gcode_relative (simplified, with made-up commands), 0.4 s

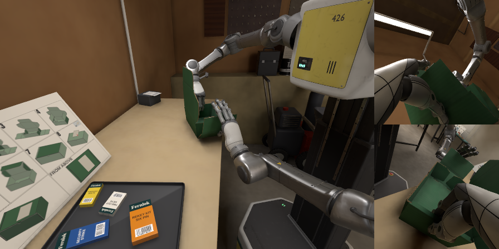R 418 -392 910, 0 0 -100, -3 100 0, 3, tips 16 36 135, 25 55 136, 6 56 134, -11 57 131. L 398 -123 931, 21 -96 -20, -4 20 -98, 104, tips 12 -9 134, 28 -150 111, 5 -156 119, -17 -149 113. Camera 636 527 1263, -14 -89 -43, -98 17 -4

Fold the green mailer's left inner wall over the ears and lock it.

T1 G91 G1 X0.0 Y0.0 Z0.0 A0.0 B0.0 C0.0 S0.0
T2 G91 G1 X0.4 Y-7.8 Z6.0 A-0.6 B-0.5 C1.5 S103.7
